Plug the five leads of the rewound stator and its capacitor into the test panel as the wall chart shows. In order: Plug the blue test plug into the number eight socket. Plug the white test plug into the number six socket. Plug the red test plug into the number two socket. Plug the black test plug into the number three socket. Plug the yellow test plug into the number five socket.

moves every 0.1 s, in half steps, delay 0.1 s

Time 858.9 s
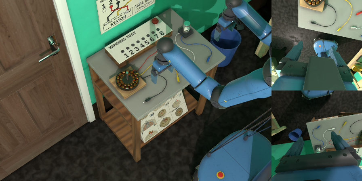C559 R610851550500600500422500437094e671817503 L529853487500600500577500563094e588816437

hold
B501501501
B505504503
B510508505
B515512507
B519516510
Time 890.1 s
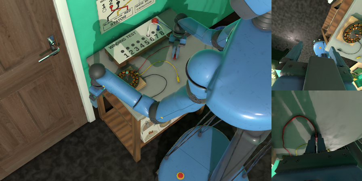C559 R554916562490591459597500477011e601832525 L457870465500600500564500577094e523833427

R494482502506498501500
R487460502512494504500
R470436506522488507500
R454418508531484510500
R434410510536482509500
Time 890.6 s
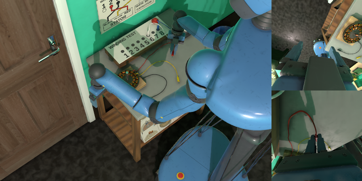C559 R548903563488596474599508485011e604835517 L457870465500600500564500577094e523833427

R419410513537480511500
R407412516537480511500
R401418515537482511500
R397424513537480511500
R393428511537480511500
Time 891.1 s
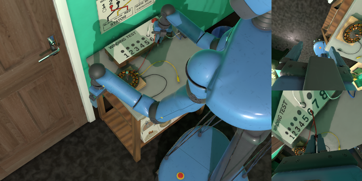C559 R525882566482598502598518506011e598834514 L457870465500600500564500577094e523833427

R389432512541480513500
R388438510544478514500
R394454508546476514500
R400470507546476514500
R416492502546476514500
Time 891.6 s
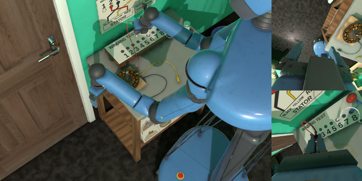C559 R493866569465586538591520537011e584829512 L456870465500600500564500577094e523833427

R434510500547476516500
R454530498549476515500
R472546495549476515500
R493564493546476514500
R508572494542478512500
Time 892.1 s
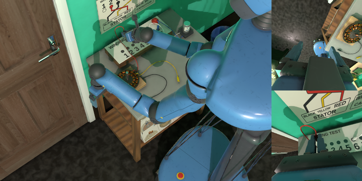C559 R481873568446561559579510561011e586831506 L457870465500600500564500577094e523833427

R517572496531482510500
R522568500520488508500
R523556501512492504500
R520542501
R514530502
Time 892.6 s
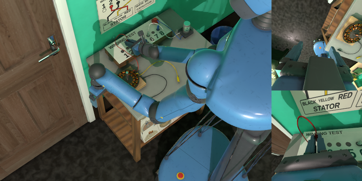C559 R485891568435543563570500572011e592834504 L457870465500600500564500577094e523833427

R509520503500500500500
R507510503
hold
hold
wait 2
R500500500
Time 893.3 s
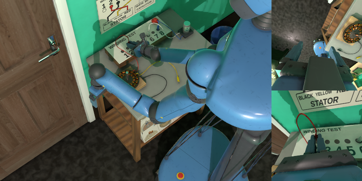C559 R487894568435543563570500572011e592834505 L457870465500600500564500577094e523833427

hold
hold
R497504502
R495510503
R495512503
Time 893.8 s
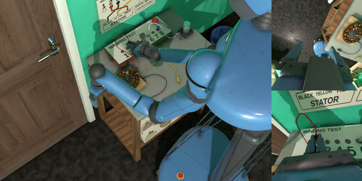C559 R486895569435542563570500572011e591834505 L457870465500600500564500577094e523833427

R496514505
R495512506
R495510503
R498510501
R502510499
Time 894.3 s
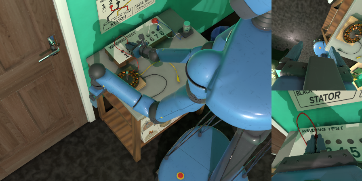C559 R485898570435542563570500572011e586831507 L457870465500600500564500577094e523833427

hold
R500506500
hold
hold
hold
R500510500
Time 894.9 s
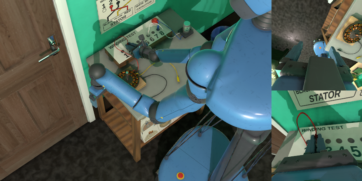C559 R485899570435542563570500572011e586831507 L457870465500600500564500577094e523833427

R500518500
R500520500
R500520500
R500518500
hold
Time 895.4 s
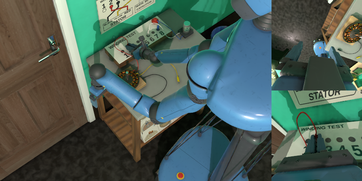C559 R485901570435541563570500572011e582829509 L457870465500600500564500577094e523833427

R500506500
R500498500
R500496500
hold
hold
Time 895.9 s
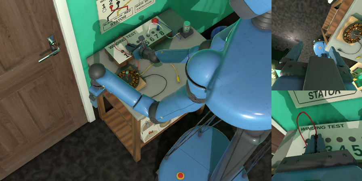C559 R485901570435543563570500572011e584830508 L456870466500600500564500577094e523834427

R500496500500500500515
R500496500501500502514
hold
hold
hold
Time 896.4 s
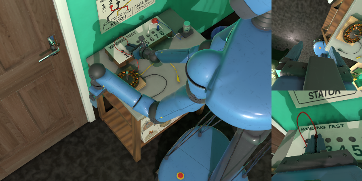C559 R485901570435542563569500572020e584830508 L456870465500600500564500577094e523833427

R502500499
hold
hold
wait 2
R510494490499500498500
R521486481497504500500
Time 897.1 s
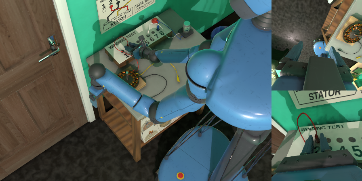C559 R485900570435542563570500572025e586831507 L457870465500600500564500577094e523833427

R524480476488512501500
R524478476478518503500
R522482472469524505500
R522486468463532504500
R521486464459534504500
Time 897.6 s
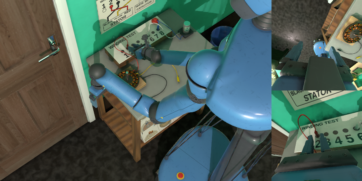C559 R491896563442551564578512561025e595836502 L457870465500600500564500577094e523833427

R523488460457536505504
R525488456457536505500
R528490449457536505503
R529494443458536503500
R527496437458536503500
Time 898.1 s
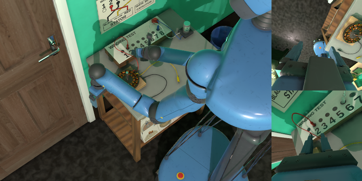C559 R499892550461575553592534520029e598837498 L457870465500600500564500577094e523833427

R526498433457536505500
R528502429457536505503
R531506422458536503500
R532508419458538503504
R532510419457538505500
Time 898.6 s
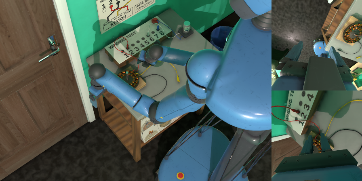C559 R506893530472591531590536475032e602838496 L457870465500600500564500577094e523833427

R532514417457536505500
R530518418456536504500
R527520420456536504500
R523522425459536504504
R521524432459536504500
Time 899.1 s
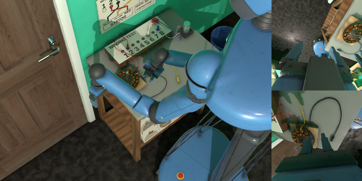C559 R514897507473596502573521435036e610840494 L457870465500600500564500577094e523833427

R515526441463532504497
R510526452468526503500
R506528464477518502500
R502528474486512500500
R499520484493506500500
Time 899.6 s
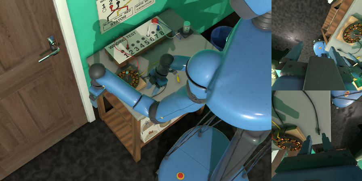C559 R518904494469593481555501416033e614841493 L457870465500600500564500577094e523833427

hold
hold
hold
hold
R494518495
R488536489
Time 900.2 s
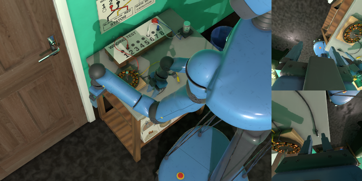C559 R517906492469593480553500415033e614841493 L457870465500600500564500577094e523833427

R485540489500498500500
R486534490
R490526492
R495520496
R499510498
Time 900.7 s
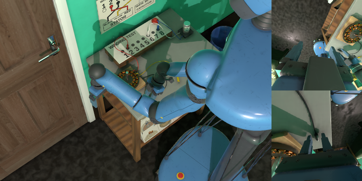C559 R514916490469593480554500416033e609840493 L456870465500600500564500577094e523833427

hold
hold
R500502500500500500467
hold
hold
hold
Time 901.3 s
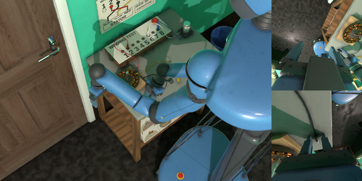C559 R514916489469593480554500416026e608840493 L457870465500600500564500577094e523833427

hold
hold
hold
hold
R499482506507496500500
R502462513513490498500
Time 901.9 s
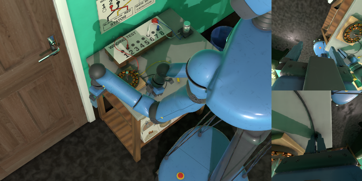C559 R514915490469593481555502416011e609840493 L457870465500600500564500577094e523834427

R508450529524482496500
R515444543533474494500
R519442562539470493500
R520446578541470493500
R521450590543470492500
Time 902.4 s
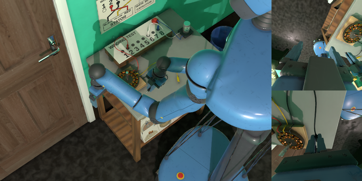C559 R517900504475597504573521435011e612840493 L457870465500600500564500577094e523833427

R520452598543470492500
R516456606543468492500
R511462610543468492500
R503468610543470492500
R495472608544470494500
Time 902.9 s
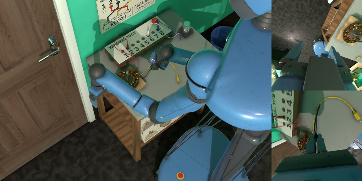C559 R521889532476591534589534471011e613841494 L457870465500600500564500577094e523833427

R487476604544468494500
R479480600543468492500
R471486591543468492500
R463490584544468494500
R457496574544468494500
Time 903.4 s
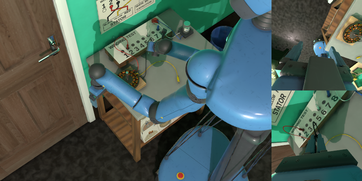C559 R514885558468574559594531513011e609840497 L457870465500600500564500577094e523833427

R451500563544468494500
R452506553543468495500
R450512544543468495500
R450516533541470493500
R454520522537472494500
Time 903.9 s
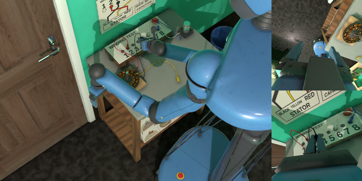C559 R502886571454552572588515546011e603838500 L457870465500600500564500577094e523833427

R463522514530476494500
R473524507522482497500
R483522504512488499500
R491518501504494499500
R497512500
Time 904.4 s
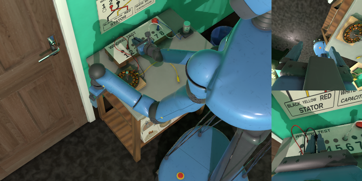C559 R494893574443538573579500561011e594835504 L457870465500600500564500577094e523833427

R499506498
hold
R500500500
hold
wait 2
R498506504
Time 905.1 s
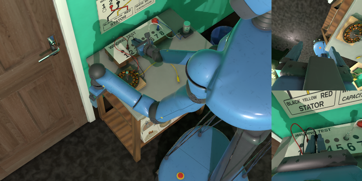C559 R494894574443538573579500561011e593835504 L457870465500600500564500577094e523833427

R496512505
R495514506
R495512506
R495512506
R496512505
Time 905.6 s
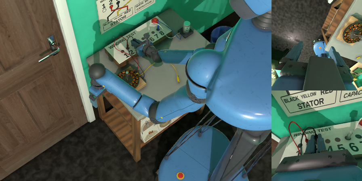C559 R493897575443538573579500561011e589833507 L457870465500600500564500577094e523833427

R498510501
R500510500
R500506500
R502504499
hold
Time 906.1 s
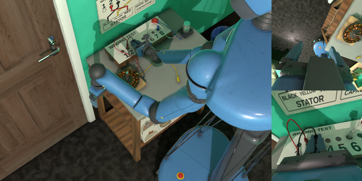C559 R492899576443537573579500561011e587831508 L457870465500600500564500577094e523833427

hold
hold
R500512500
R500520500
R500520500
R500522500
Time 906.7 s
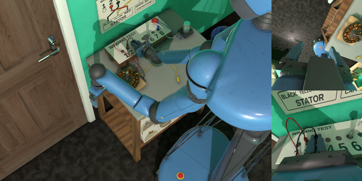C559 R492900576443537573579500561011e584830509 L457870465500600500564500577094e523833427

R500520500
hold
R501506502
R501498502
hold
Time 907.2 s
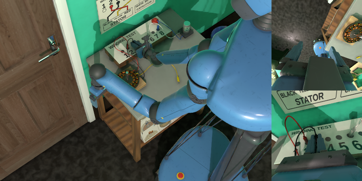C559 R492901576443537573579500561011e584830508 L457870465500600500564500577094e523834427

R500496500
hold
hold
R500496500502500499514
hold
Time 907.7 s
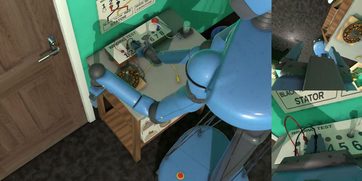C559 R492901576443538573579500562011e585830508 L456870465500600500564500577094e523834427

R500496500501500502500
hold
R502498499
hold
hold
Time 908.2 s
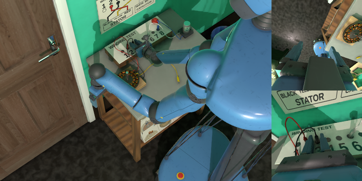C559 R492901576443537573579500562025e585830508 L457870465500600500564500577094e523833427

R500500500
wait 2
R514490488500502500500
R534478479500508500500
R566472490496522501500
R591470508490534500505
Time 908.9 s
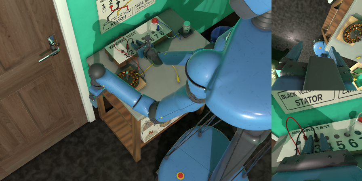C559 R497898573447538576582500558025e595836503 L456870466500600500564500577094e523833427

R605486517479540495500
R609506519472544491503
R602522510466542490500
R594530498460538489500
R587534481456534486500
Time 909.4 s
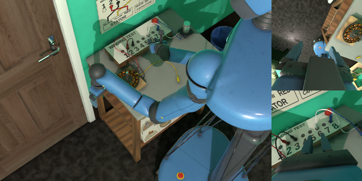C559 R525898576479560577597504524028e608839499 L457870465500600500564500577094e523833427

R579532467454528486503
R571530451450522488500
R562528442449518489505
R551522433447514491500
R543518426445510492500
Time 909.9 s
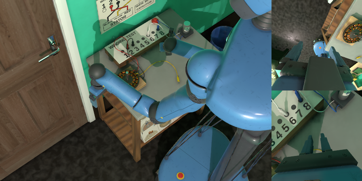C559 R544906564501589545600498502032e613840499 L457870465500600500564500577094e523833427

R536510419444504493500
R533500414443500496500
R527492413444498497500
R523488414447494501500
R519486423453492503500
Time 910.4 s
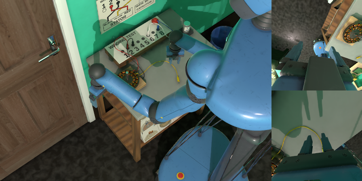C559 R552907543505600500600495503033e615841498 L457870465500600500564500577094e523833427

R517488437461492503500
R512498455471494501500
R510508469483496500500
R505508482491498501500
hold
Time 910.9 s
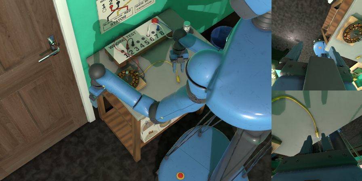C559 R556905527504595468599500511033e617841497 L457870465500600500564500577094e523833427

hold
hold
hold
R501520494
R504538488
R505540487499500498500
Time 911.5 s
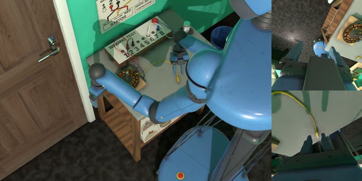C559 R556910526503595468599500511033e617841497 L457870465500600500564500577094e523833427

R502534489
R500526490
R500520493
R500510497
hold
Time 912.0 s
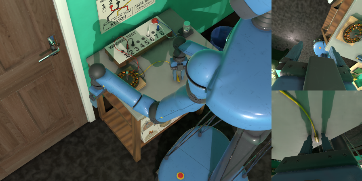C559 R557916524504594467599500511033e617841497 L457870465500600500564500577094e523833427

R500500500500500500467
hold
hold
hold
hold
hold
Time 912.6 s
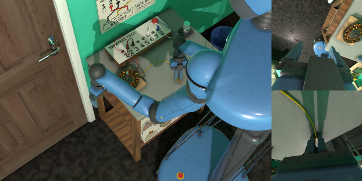C559 R557916524504594467599500511011e617841497 L457870465500600500564500577094e523833427

hold
hold
R500482503508500501500
R496464508518498505500
R487450516528494509500
R476440529535492512500
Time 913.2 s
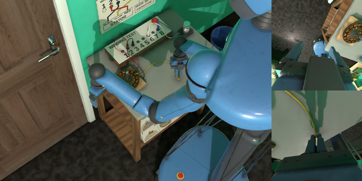C559 R556911525502597476599501512011e619841495 L457870466500600500564500577094e523833427

R464438547542490515500
R455440561546490514500
R442444574549490515500
R435448582549490515500
R431454587547490516500
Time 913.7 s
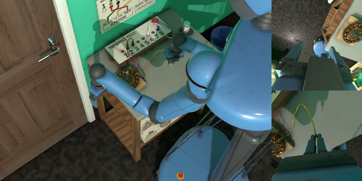C559 R542894543487597522597507525011e620841494 L457870465500600500564500577094e523833427

R429460591549488517500
R429468594550488516500
R429474594550490516500
R434484590549490517500
R437492585549490517500
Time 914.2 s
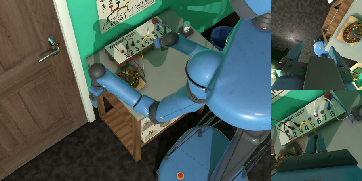C559 R522886568470575559592507538011e612840498 L457870465500600500564500577094e523833427

R443502576550490516500
R453510565547490516500
R466516546541490513500
R477520530534492510500
R484522519525494507500
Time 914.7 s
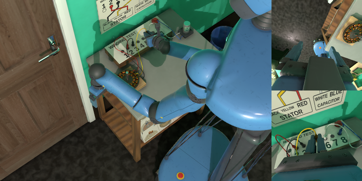C559 R511888583457543579588502547011e605839501 L457870465500600500564500577094e523833427

R489524512515496507500
R495520506508498504500
R500518503
R498510501
R501506502
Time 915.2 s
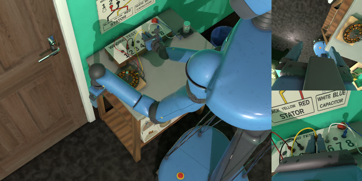C559 R508893585453533582587500549011e599837505 L457870465500600500564500577094e523833427

hold
hold
hold
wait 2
R498506504
R495512506
